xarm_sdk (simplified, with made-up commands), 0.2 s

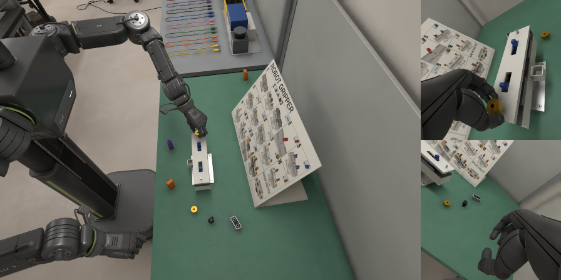R 359 -440 202, 0 0 -100, 100 1 0, 9, tips 15 24 91, 15 54 91, 5 37 62, -8 34 56, -18 33 50. L 551 -23 129, 0 -1 -100, -72 70 0, 23, tips 12 -21 105, 20 -56 106, 5 -57 106, -9 -36 47, -18 -35 43. Base. Camera 614 -592 912, -2 56 -83, 100 -7 -7
right.set_servo_cartesian([359.5, -440.4, 202.1, 180.0, -0.1, 90.6])
right.set_gripper_position(91)
right.move_thumb(15.0, 24.2, 90.7)
right.move_index(15.1, 54.0, 91.4)
right.move_middle(5.3, 36.7, 62.1)
right.move_ring(-8.0, 34.2, 55.5)
right.move_little(-18.1, 33.0, 50.0)
left.set_servo_cartesian([551.0, -22.5, 129.4, -179.9, -0.4, -134.1])
left.set_gripper_position(246)
left.move_thumb(12.3, -20.6, 104.8)
left.move_index(20.0, -56.0, 105.5)
left.move_middle(5.1, -57.1, 105.7)
left.move_ring(-8.9, -36.0, 46.9)
left.move_little(-18.3, -35.1, 42.8)
base.move(0.0, 0.0, 0.0)

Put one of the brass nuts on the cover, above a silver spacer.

right.set_servo_cartesian([359.4, -440.6, 202.0, 180.0, -0.1, 90.6])
right.set_gripper_position(94)
right.move_thumb(15.1, 23.8, 90.7)
right.move_index(15.1, 53.9, 91.3)
right.move_middle(5.3, 36.4, 62.0)
right.move_ring(-8.0, 34.2, 55.6)
right.move_little(-17.8, 33.0, 49.5)
left.set_servo_cartesian([550.7, -23.4, 135.7, -179.9, -0.4, -134.1])
left.set_gripper_position(330)
left.move_thumb(12.3, -17.6, 104.8)
left.move_index(20.0, -61.3, 105.5)
left.move_middle(5.1, -61.3, 105.7)
left.move_ring(-8.9, -34.9, 47.9)
left.move_little(-18.3, -35.1, 44.8)
base.move(0.1, 0.0, 0.0)
